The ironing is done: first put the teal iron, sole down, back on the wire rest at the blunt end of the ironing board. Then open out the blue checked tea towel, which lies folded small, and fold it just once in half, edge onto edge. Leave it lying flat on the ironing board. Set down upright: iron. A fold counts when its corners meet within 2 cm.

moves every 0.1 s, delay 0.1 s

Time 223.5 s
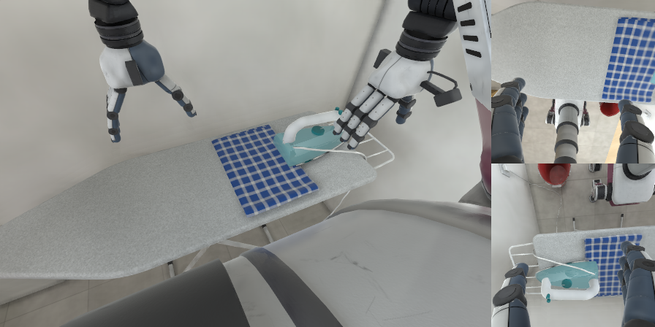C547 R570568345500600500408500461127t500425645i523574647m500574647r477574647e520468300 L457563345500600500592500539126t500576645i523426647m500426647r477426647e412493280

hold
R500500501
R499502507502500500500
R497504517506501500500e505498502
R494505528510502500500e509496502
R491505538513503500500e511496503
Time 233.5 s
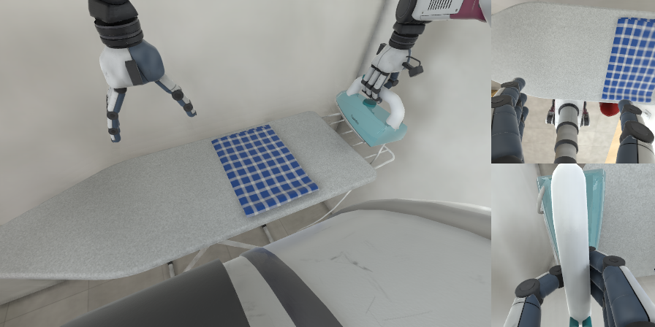C547 R606591410499600500406499465000t500494641i523502644m500506645r477505644e597516333 L457563345500600500592500539126t500576645i523426647m500426647r477426647e412493280

R504516502
R501515500t500521488i500487494m500486493r500485492
R500507499
R500499499501500501500
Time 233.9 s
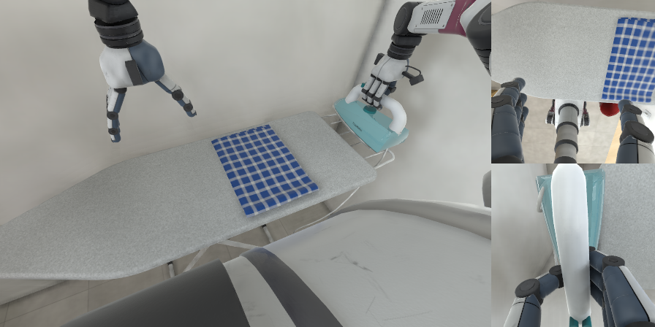C547 R607598411500600499409500459000t500494641i523502644m500506645r477504644e595520334 L457563345500600500592500539126t500576645i523426647m500426647r477426647e412493280

R499495500
R499495500
hold
hold
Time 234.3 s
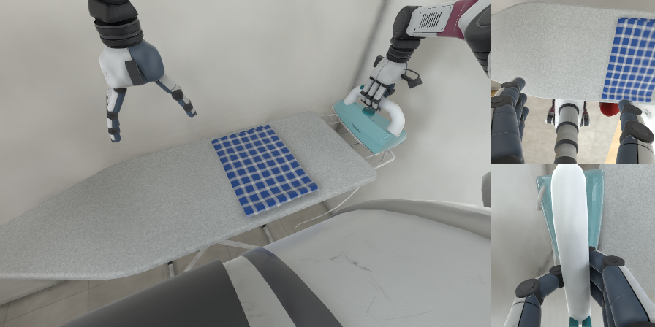C547 R607599411500600500409500459000t500494641i523502644m500506645r477504644e596521335 L457563345500600500592500539126t500576645i523426647m500426647r477426647e412493280

hold
R499494499
hold
hold
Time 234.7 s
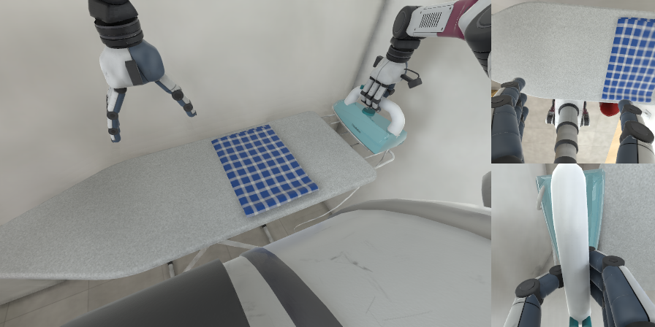C547 R607599411500600500409500459000t500494641i523502644m500506645r477504644e596521334 L457563345500600500592500539126t500576645i523426647m500426647r477426647e412493280

hold
hold
R500495499
hold
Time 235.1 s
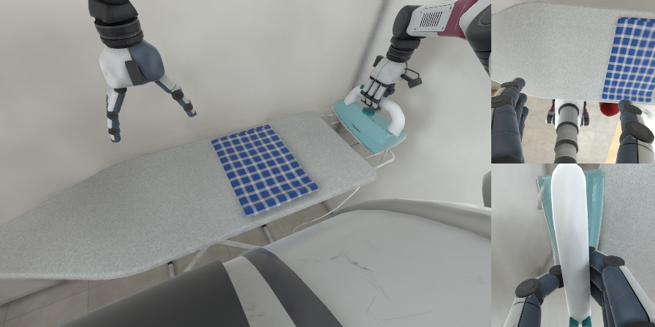C547 R607599411500600500409500459000t500494641i523502644m500506645r477504644e596520334 L457563345500600500592500539126t500576645i523426647m500426647r477426647e412493280

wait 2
Rt500520489
hold
R500500500
R500506500
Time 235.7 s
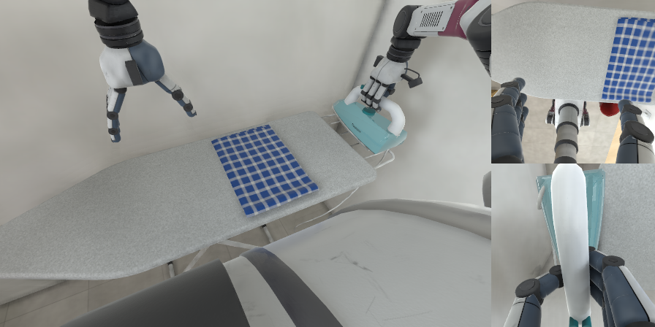C547 R607599411500600500409500459000t500494641i523502644m500506645r477504644e596520334 L457563345500600500592500539126t500576645i523426647m500426647r477426647e412493280

R500509500
R499509500m500485493r500484491
R499505500
hold
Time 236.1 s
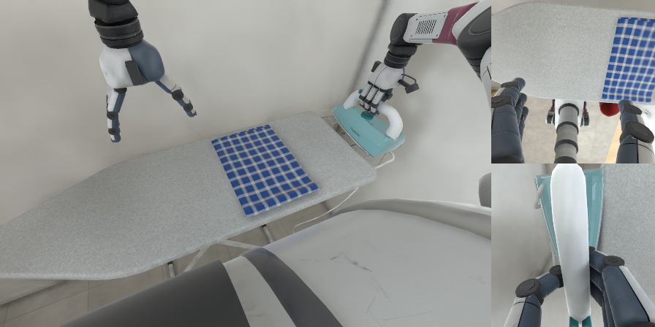C547 R607603411500600499409500459000t500494641i523502644m500506645r477504644e595524335 L457563345500600500592500539126t500576645i523426647m500426647r477426647e412493280

R500496500
hold
hold
hold
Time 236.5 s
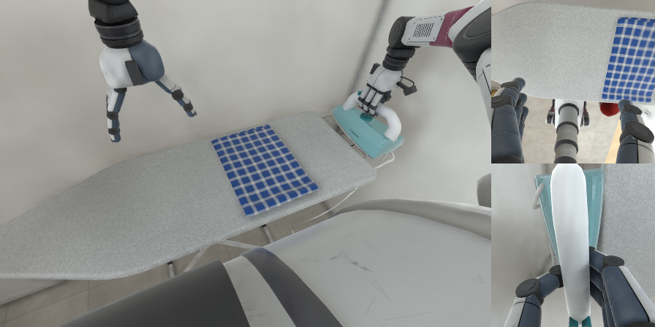C547 R607604411500600499409500459000t500494642i523502644m500506646r477504644e595524335 L457563345500600500592500539126t500576645i523426647m500426647r477426647e412493280

R500497499
R500499499
R500501500
R499502500501499501500
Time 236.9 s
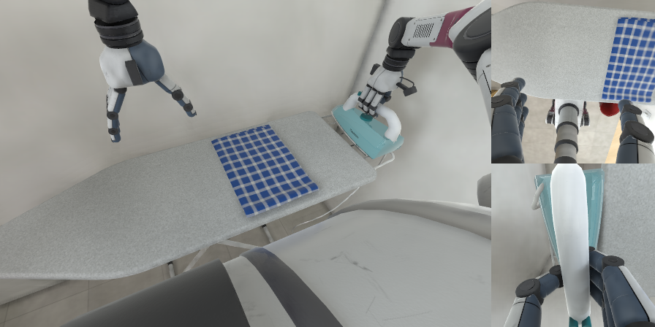C547 R608605411500600499409500459000t500494642i523502644m500506646r477504644e595525335 L457563345500600500592500539126t500576645i523426647m500426647r477426647e412493280

R499502500
R500502499
R500502500
R499502500
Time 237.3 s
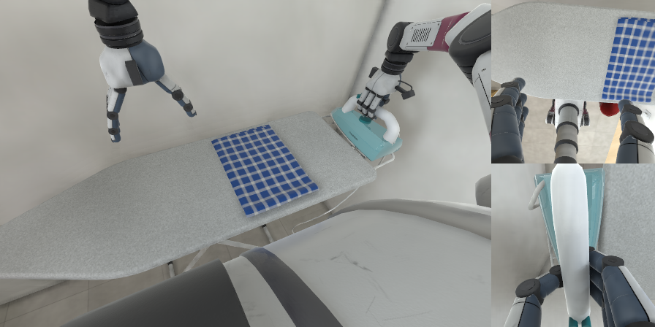C547 R607608411500600500409499458000t500494641i523501644m500506646r477503644e595526336 L457563345500600500592500539126t500576645i523426647m500426647r477426647e412493280

R499502500
R500503499
R500496499t500520489r500487493
Rm500485492
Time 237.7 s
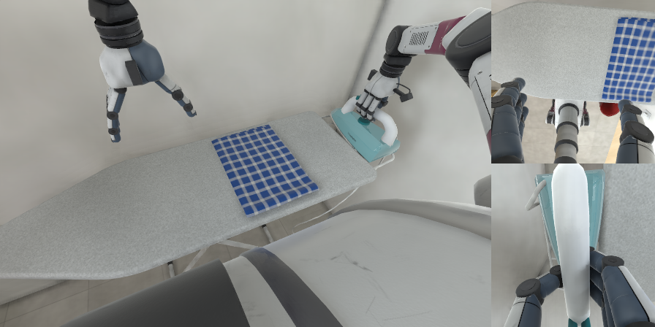C547 R607610411499600500409499458000t500495641i523501644m500506646r477501642e595527336 L457563345500600500592500539126t500576645i523426647m500426647r477426647e412493280

hold
hold
hold
hold
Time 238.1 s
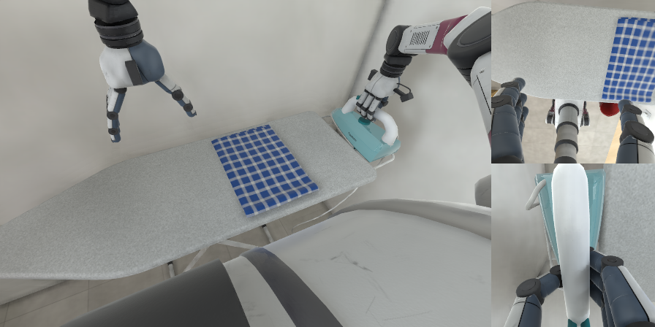C547 R607609411499600500409499458000t500495641i523500643m500506646r477501642e595527336 L457563345500600500592500539126t500576645i523426647m500426647r477426647e412493280

R500499500500500500500t500518491i500490496m500487494r500490496
R500499500500500499500t500508496i500496498m500494497r500496498
Rt500499500i500501500m500501500r500501500
Rt500498500i500501500m500502500r500502500
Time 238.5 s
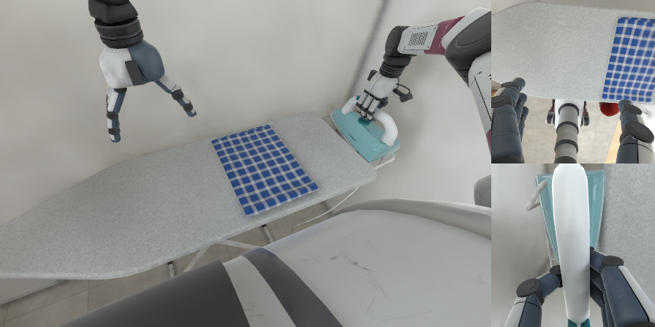C547 R607609411500600500409500459000t500494642i523501644m500507646r477502643e594527336 L457563345500600500592500539126t500576645i523426647m500426647r477426647e412493280

Rt500497500i500502500m500503500r500502500
Rt500496500i500503500m500503500r500503500
Rt500487501i500515500m500511500r500513501
Rt500477502i500526501m500519500r500524502
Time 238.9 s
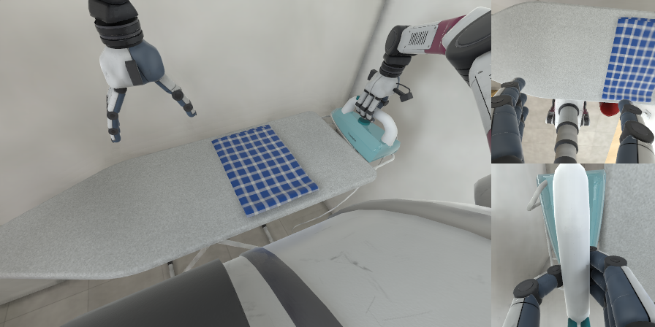C547 R607609411500600500409500459003t500491642i523505644m500511646r477506643e594527336 L457563345500600500592500539126t500576645i523426647m500426647r477426647e412493280

Rt500475502i500529501m500521500r500532502
Ri500520502m500517500r500521502
Rt500489501r500510501
Ri500503501
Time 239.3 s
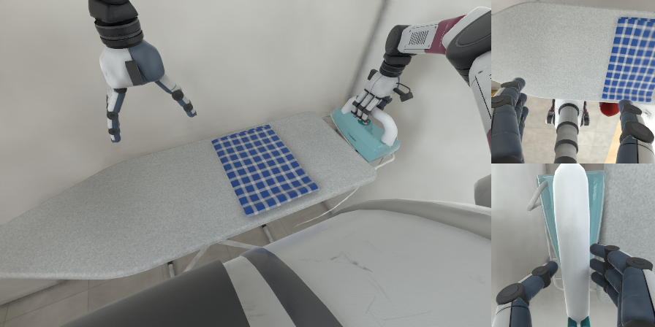C547 R607609411500600500409500458047t500467644i523533646m500532646r477534646e594527336 L457563345500600500592500539126t500576645i523426647m500426647r477426647e412493280

hold
hold
Rt500499500
hold
hold
R500501501
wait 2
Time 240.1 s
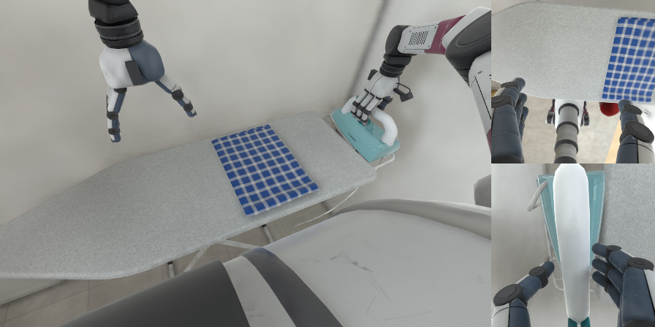C547 R608609411500600500409500458054t500464645i523535647m500535646r477535646e594527336 L457563345500600500592500539126t500576645i523426647m500426647r477426647e412493280

hold
Li500499500r500499500
Li500493497r500493497
Li500486493r500486493
Li500482490r500482490
Li500479487r500479487
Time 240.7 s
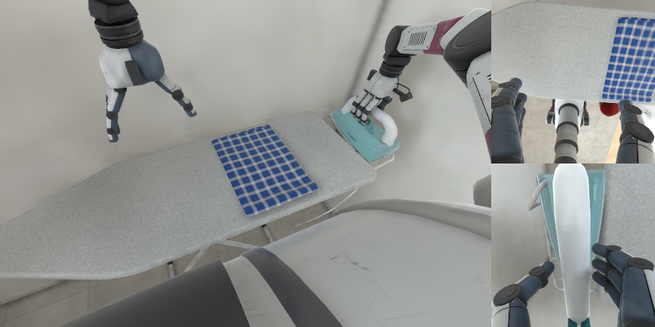C547 R607609411500600500409500458054t500464645i523535647m500535646r477535646e594528336 L457563345500600500592500539126t500576645i523420644m500426647r477420644e412493280

Li500485489r500485489
Li500490492r500490492
hold
hold
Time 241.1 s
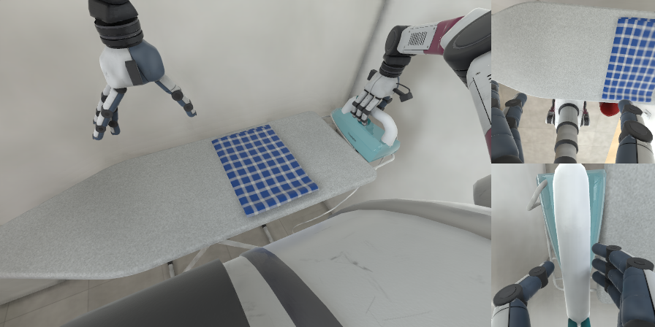C547 R607609411500600500409500458054t500464645i523535647m500535646r477535646e594528336 L457563345500600500592500539126t500576645i523400631m500426647r477400631e412493280

R500488500 L498500500500502500500t500493500m500507500
R500476500 L496499501501503500500t500488500m500512500
R500464499 L494499501501504500500t500489500m500512500
R500458499 L493499501501505500500t500490499m500511499
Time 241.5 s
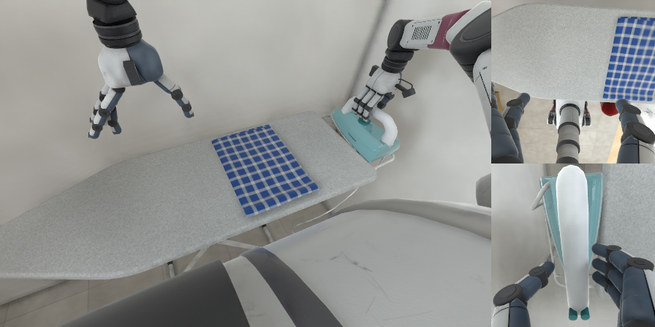C547 R607605411500600500409500459054t500464645i523535647m500535646r477535646e595524336 L456563345500600500593500537119t500570646i523398629m500433647r477398629e412493280

R499455500 L493499501501506500500t500493500m500511500
R496455500 L492498501502507500500t500494500m500511500
R486458498 L491498502502508500500t500494500m500512500
R473463496 L490498502502508500500t500493499m500512500
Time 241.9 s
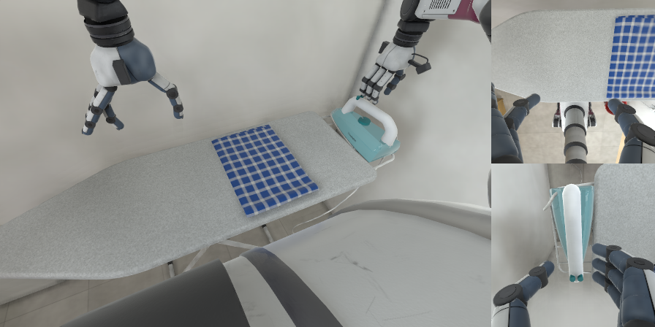C547 R607586411500600500409500459054t500464645i523535647m500535646r477535646e596514333 L453563345500600502596499528095t500560646i523398629m500447647r477398629e409494278

R461472496 L490499502501507500500t500492499m500512500
R452482495 L490499502501507500500t500492499m500511500
R448487494 L491499502502508500500t500491500m500505500
R447489493e488484499 L491498501502508500500t500491500m500504500
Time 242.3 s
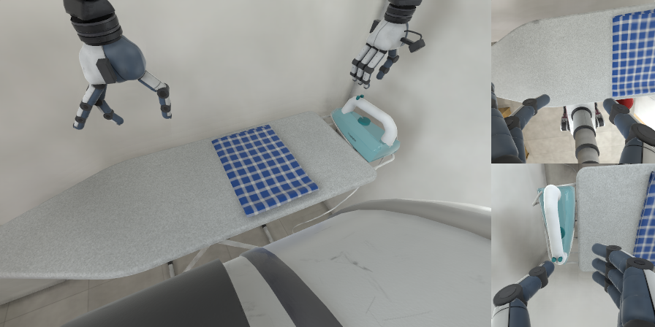C547 R592574410500600500409501459054t500464645i523535647m500535646r477535646e594503331 L449562346501600504598499518073t500552645i523398629m500461647r477398629e406494277

R447490493 L491498501502508501500t500490500
R446493494 L491498502502508501500t500491500m500502500
R446496494 L491498502501508500500t500499500m500506499
R445498493500501501500 L490499502501507500500t500489499i500504503m500522495r500504503
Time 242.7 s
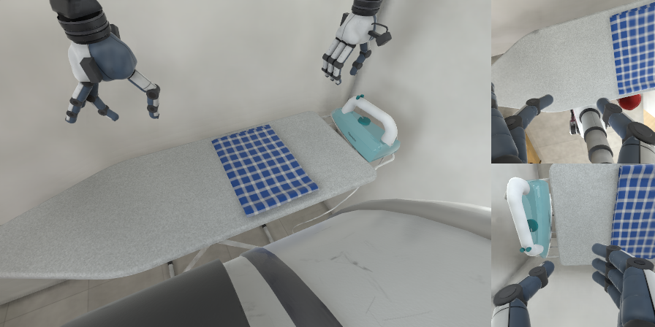C547 R570570407501600500409501459054t500464645i523535647m500535646r477535646e587496331 L445561347500600507600499506060t500542645i523398629m500464647r477398629e403495276

R445498493 L490499502502507500500t500499500i500499500m500502500r500499500
R446499493 L490498501502508500500t500487498i500502502m500511497r500502502
R446500493 L490498501502508500500t500499500i500498498m500488502r500498498
R446501493499501500500 L490498502501508500500
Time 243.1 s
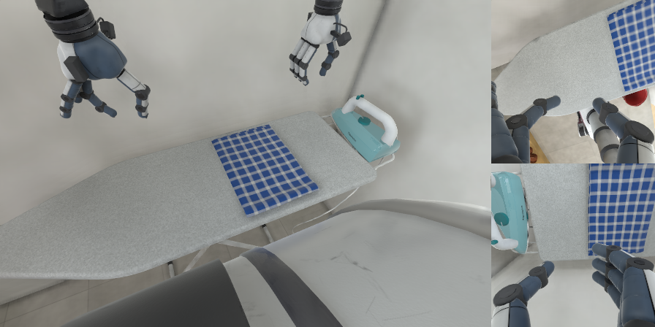C547 R547569404500600500409500459054t500464645i523535647m500535646r477535646e576492332 L441560348502600509600499494044t500537645i523399630m500474645r477399630e400496274

R446501493 L491498502501508500500t500503501
R447501493 L491498502502507500500
R446500493e469503502 L491499502502507500500
R446500493e467506503 L491499501501507500500
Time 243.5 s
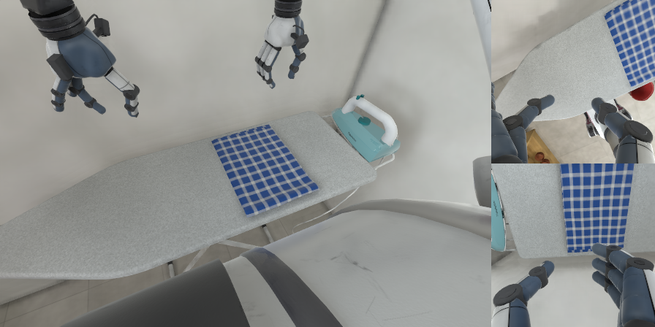C547 R521570400501600500408501460054t500464645i523535647m500535646r477535646e558492334 L437559349503599512598499482053t500536645i523398629m500465646r477398629e397497272

R446500493500501500500e464508502 L492499502501506500500
R448501493 L493499502501506500500
R455500494 L494499501501505500500
R464500496 L496499500501504500500
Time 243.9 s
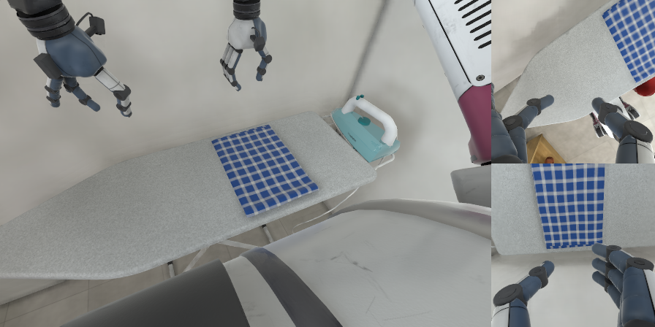C547 R502570398501600499408501461054t500464645i523535647m500535646r477535646e546495335 L434559349504599512596499474053t500536645i523398629m500465646r477398629e396498271

R480500498 L498500500
hold
R500500500
hold
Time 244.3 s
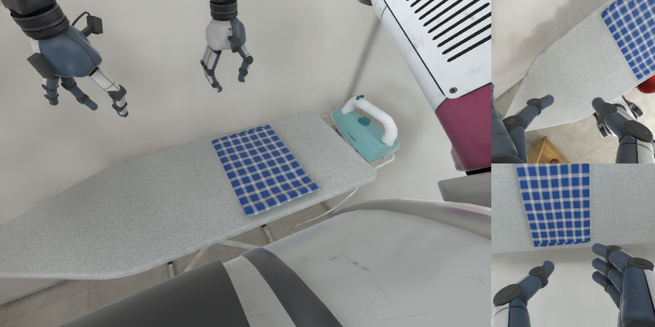C547 R492570397501600499408501461054t500464645i523535647m500535646r477535646e538497334 L433559349505599513595500470053t500536645i523398629m500465646r477398629e395498271

hold
R500502500 L500501500
R501507501e499503499 L500506500e500506501
R501513501e497509499 L500513500e499514501
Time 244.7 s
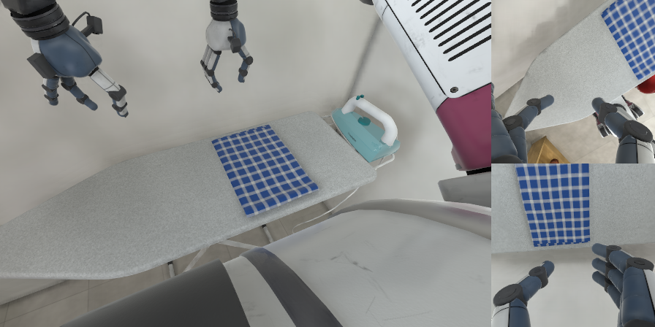C547 R492570396501600500408501461054t500464645i523535647m500535646r477535646e539497334 L433559349505599513595500470053t500536645i523398629m500465646r477398629e395498271

R500520500e497515499 L500520501e498521502
R499525501e497518500 L499525501e497525503
R499530501e497520502 L500530501e495528504
R500530500e498520503 L500530501499500500500e494528505
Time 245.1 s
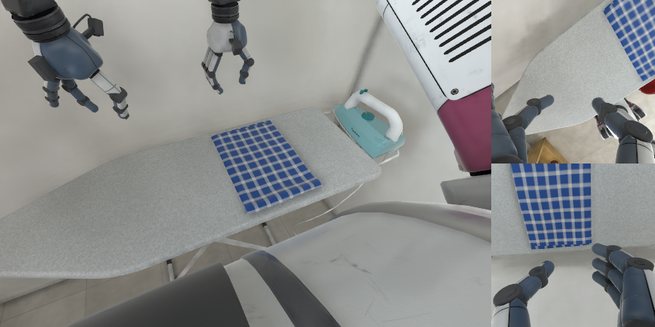C547 R492571395501600499408501461054t500464645i523535647m500535646r477535646e538496333 L433560348504599513595500470053t500536645i523398629m500465646r477398629e394499270

R500529500499500500500e499519504 L500528501e494527505
R500525501e499517505 L499525501e493525505
R500522500e499514504 L500522500e494521504
R500521500e500513504 L500521500e493520504
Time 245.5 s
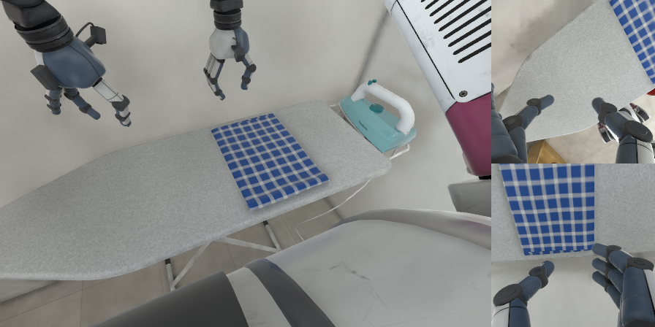C547 R494573392501600499408500461054t500464645i523535647m500535646r477535646e539494331 L435562345504599512595499470053t500536645i523398629m500465646r477398629e393500268

R500525500e500515506 L500524500e492524506
R500525501e500515507 L499525501e491525507
R500524500499500499500e500513507 L499524501e490524507
R500521500e501512506 L500521500e491522507
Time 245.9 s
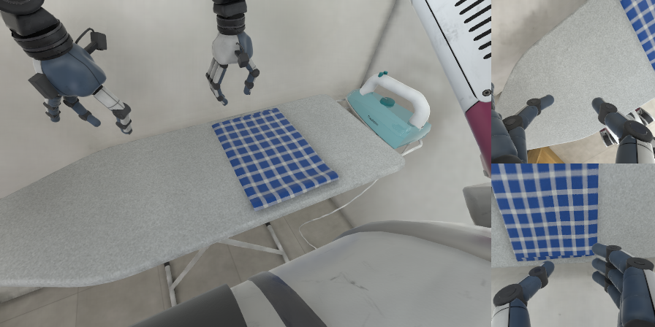C547 R496574386501600499408500461054t500464645i523535647m500535646r477535646e541489327 L437562339504599512596499470053t500536645i523398629m500465646r477398629e392500265

R500517500e501509505 L501518499e491519506
R500517500500500500500e502508505 L501518499e491519507
R500516499501500500500e502507504 L500517499e490519507
R500511499e503504502 L500511500e490517506
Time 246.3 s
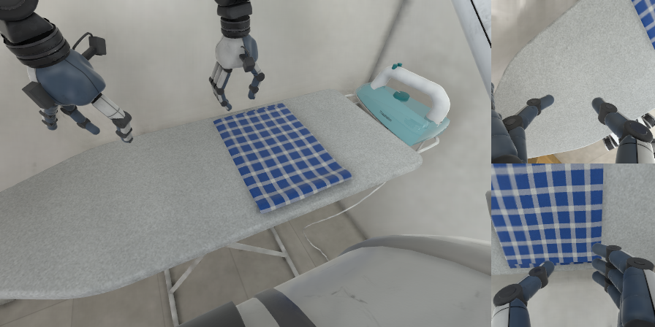C547 R499572378501600499408501461054t500464645i523535647m500535646r477535646e545484322 L440561331504599512596500470053t500536645i523398629m500465646r477398629e390500260

R501503499501500501500e503499498 L501503499501500500500
R501497499e503497497 L501498498
hold
hold
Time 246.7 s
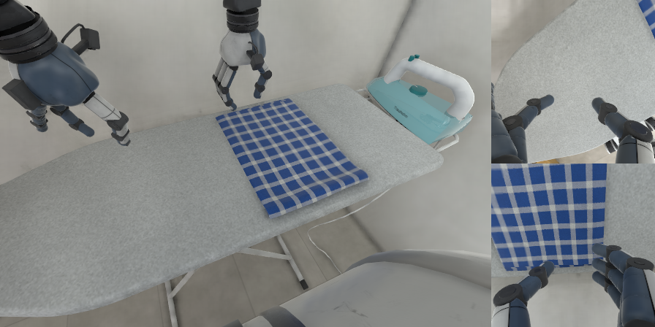C547 R502567373500600500408500461054t500464645i523535647m500535646r477535646e549477316 L443557326504599514596500470053t500536645i523398629m500465646r477398629e391497256

hold
hold
R497509499
R495519499
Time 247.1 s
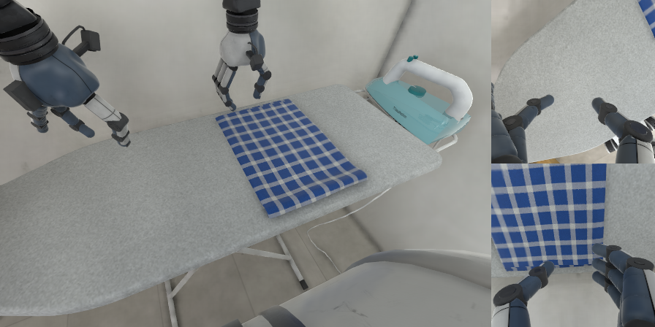C547 R502568373500600500408500461054t500464645i523535647m500535646r477535646e548478317 L443557326504599513595500470053t500536645i523398629m500465646r477398629e391497256

R495525500500501500500 L500501501
R496523500
R498518499
R500514499
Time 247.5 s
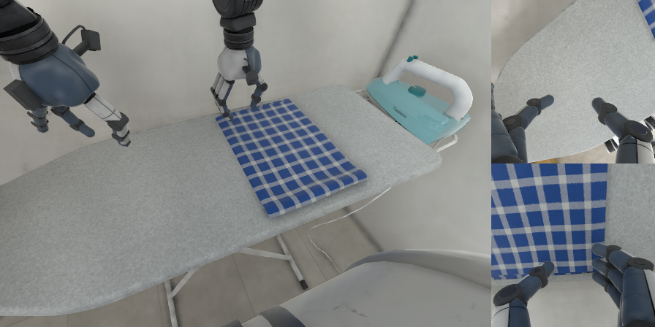C547 R500576373501600500408500462054t500464645i523535647m500535646r477535646e546482319 L443557326504599513595500470053t500536645i523398629m500465646r477398629e391497256

R500509500
hold
hold
hold
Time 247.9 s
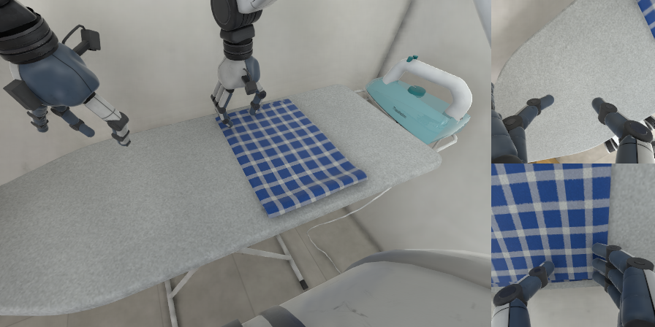C547 R499580373500600500408500462054t500464645i523535647m500535646r477535646e545483320 L443557326504599513595500470053t500536645i523398629m500465646r477398629e391497256

R500502501
R500504501
R500505500
R500506500
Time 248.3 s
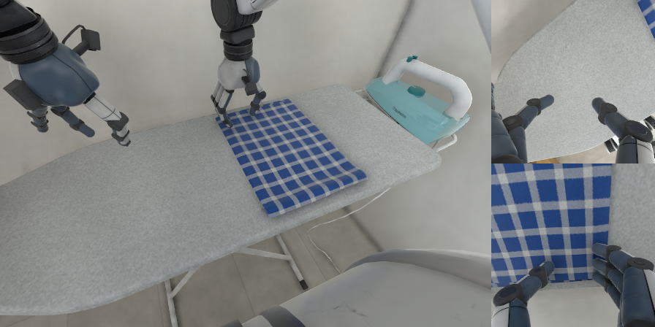C547 R499581373500600500408500462054t500464645i523535647m500535646r477535646e545484321 L443557326504599513595500470053t500536645i523398629m500465646r477398629e391497256

R501506500
R501506500
R500505500
R500500500 L500500500
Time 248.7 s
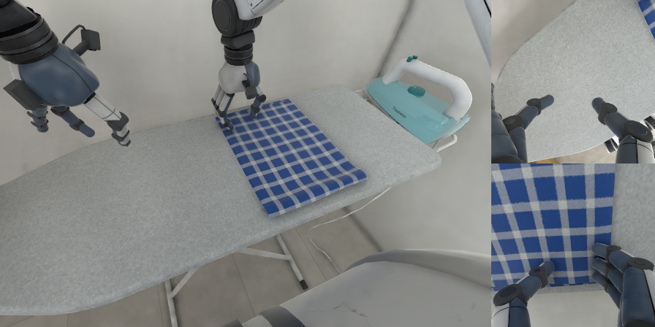C547 R500583373500600500408500462054t500464645i523535647m500535646r477535646e544485321 L443557326504599513595500470053t500536645i523398629m500465646r477398629e391497256

hold
Rr500500501
hold
hold
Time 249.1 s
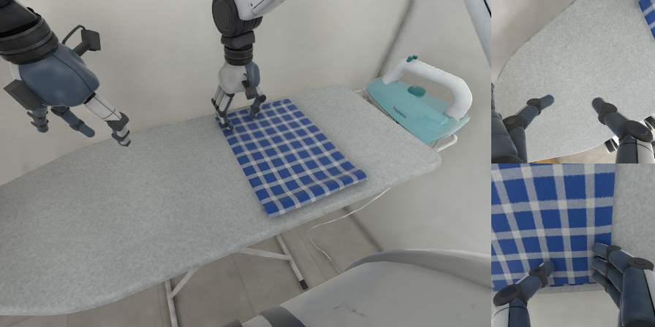C547 R500583373500600500408500462054t500464645i523535647m500535646r477535646e544485321 L443557326504599513595500470053t500536645i523398629m500465646r477398629e391497256

hold
hold
R500502500
R500503500
hold
hold
R500504500
R500505500
Ri500501500
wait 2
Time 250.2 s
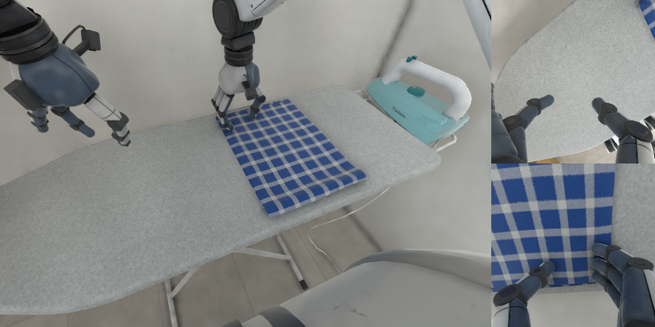C547 R499583373499600500408499462054t500464645i523534647m500535646r477535646e545485322 L443557326504599513595500470053t500536645i523398629m500465646r477398629e390497257

R501504500t500505500i500495500m500495500r500495500
hold
hold
R501503500t500505500i500495500m500495500
Rt500505500i500495500r500496500
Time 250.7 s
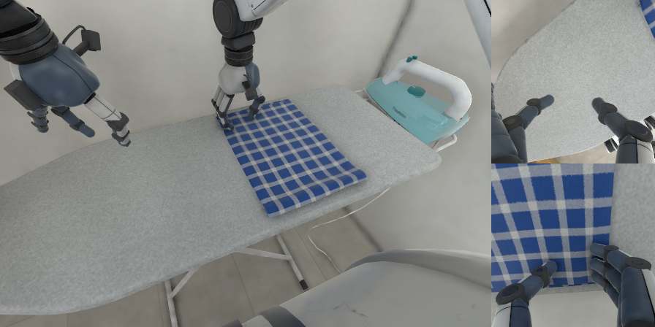C547 R499583373499600500408499462045t500468645i523531647m500530646r477533646e545485321 L443557326504599513595500470053t500536645i523398629m500465646r477398629e391497257

Rt500505500i500495500m500495500r500500501
Rt500505500i500495500m500495500
R502504501t500505500i500495500m500495500
Rt500505500i500495500m500495500
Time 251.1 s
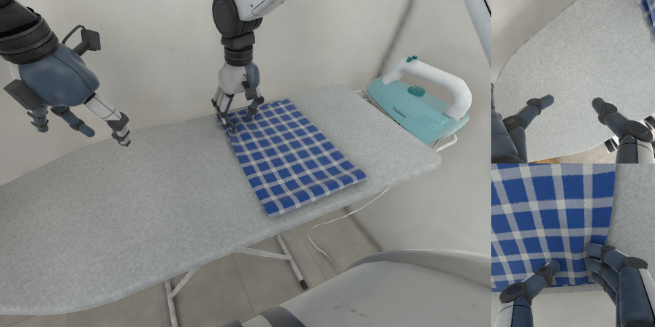C547 R499583373499600500408499462036t500472645i523527647m500526646r477533646e545485321 L443557326504599513595500470053t500536645i523398629m500465646r477398629e391497256

Rt500505500i500495500m500495500
R501504500t500505500i500495500m500495500
Rt500505500i500494500m500495500
Rt500505500i500494500m500495500
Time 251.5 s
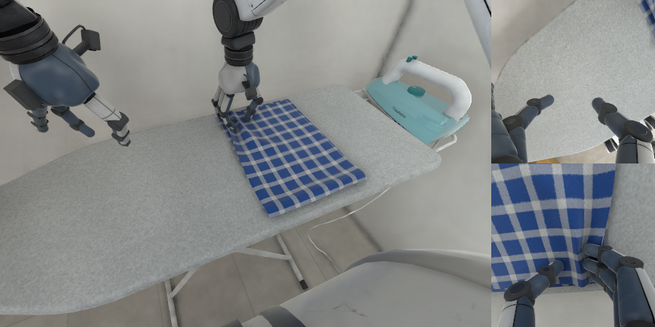C547 R499583373499600500408499462027t500477645i523524647m500521647r477533647e545485321 L443557326504599513595500470053t500536645i523398629m500465646r477398629e391497257

Rt500505500i500494500m500495500
Rt500505500i500494500m500495500
Rt500506500i500493499m500494500
Rt500506500i500493499m500494500
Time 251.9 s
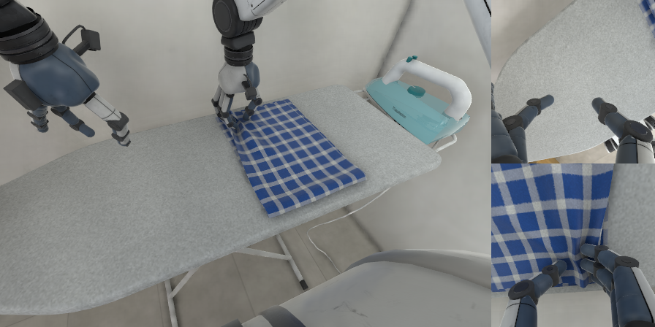C547 R499583373499600500408499462018t500482645i523519647m500518647r477533647e545485321 L443557326504599513595500470053t500536645i523398629m500465646r477398629e391497257

Rt500506499i500493499m500494499
Rt500506499i500494500m500496499
R501503500t500506499i500495500m500499499
Rt500505500i500495500
